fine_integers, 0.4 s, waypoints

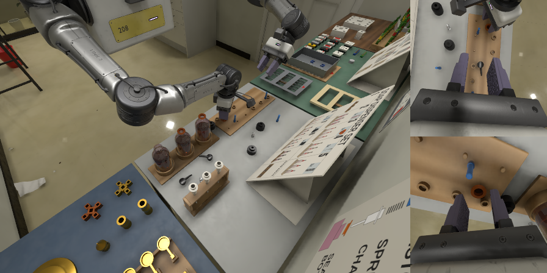R 419 111 54, 0 0 -100, 49 -87 0, 36. L 470 271 206, -5 -70 -71, -100 7 0, 32. Base. Camera 789 -329 608, -47 41 -78, 69 73 -3
41925,11094,5369,30349,8015,-81,3649,47024,27057,20631,16945,-18114,6995,3236,0,0,0

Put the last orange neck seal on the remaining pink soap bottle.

41826,11014,2446,30381,8130,91,3649,47045,27000,20623,16942,-18109,7006,3236,-3,0,-1
